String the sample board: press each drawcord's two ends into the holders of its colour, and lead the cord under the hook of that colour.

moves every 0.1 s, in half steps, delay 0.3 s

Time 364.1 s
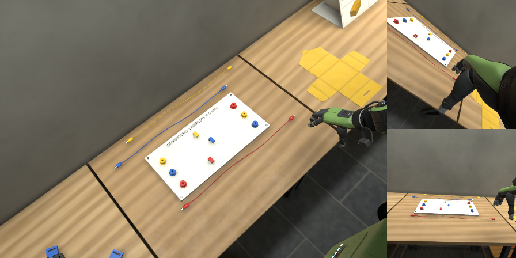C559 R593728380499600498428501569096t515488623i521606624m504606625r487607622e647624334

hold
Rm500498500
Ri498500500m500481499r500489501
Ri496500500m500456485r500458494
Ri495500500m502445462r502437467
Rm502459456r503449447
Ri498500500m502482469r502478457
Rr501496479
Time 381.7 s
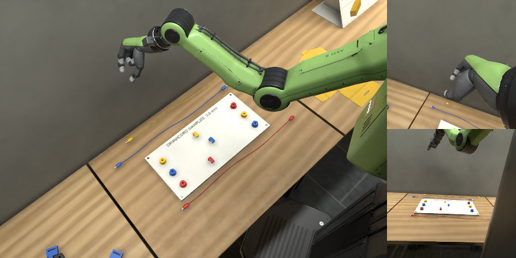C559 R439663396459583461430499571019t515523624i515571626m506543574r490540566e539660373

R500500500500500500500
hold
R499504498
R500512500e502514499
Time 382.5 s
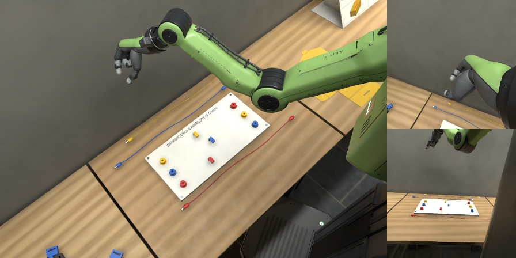C559 R438663394460582460429499570019t515523624i515570625m506543574r490540566e537659372

R500552500e504546499
R500550500e504546499
R500544500e502544499
R500540500e500542500
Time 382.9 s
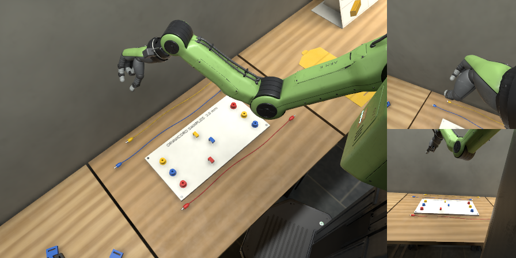C559 R438672395459582460429499570019t515523624i515570625m506543574r490540566e537667371

R500540500e500542500
R500542500e502544499
R500542500e502544499
R500542500e502544499
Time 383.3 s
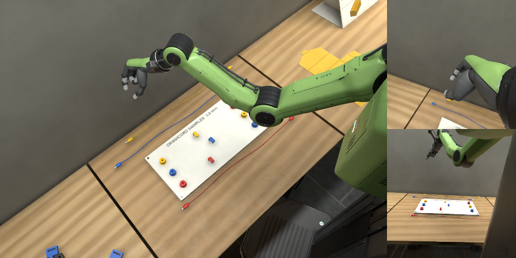C559 R438683395459582460429499570019t515523624i515570625m506543574r490540566e537679371

R500540500e500544500
R500544500e502546499
R500546500e502546499
R500542500e502544499
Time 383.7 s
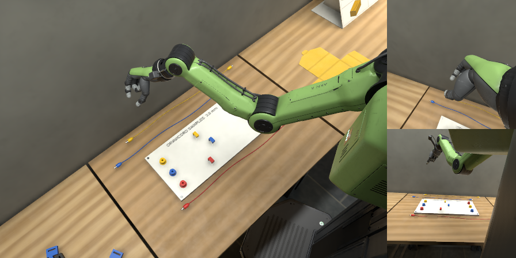C559 R438693395459582460429499570019t515523624i515570625m506543574r490540566e537689371

R500540500e500542500
R500542500e502542499
R500542500e502542499
R500540500e502542499
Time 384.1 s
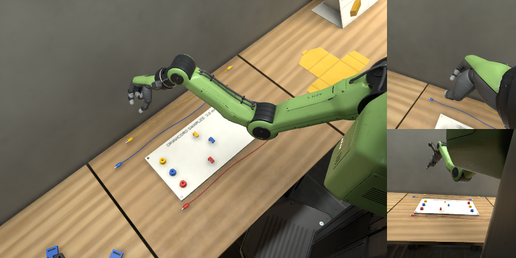C559 R438702395459582460429499570019t515523624i515570625m506543574r490540566e537699371

R500542500e502542499
R500540500e500542500
R500542500e502544499
R500540500e500544500
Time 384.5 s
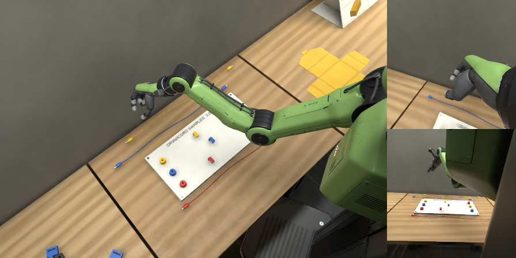C559 R438710395459582460429499570019t515523624i515570625m506543574r490540566e537705371

R500542500e500544500
R500538500e500542500
R500530500e497538500
R500520500e497528500
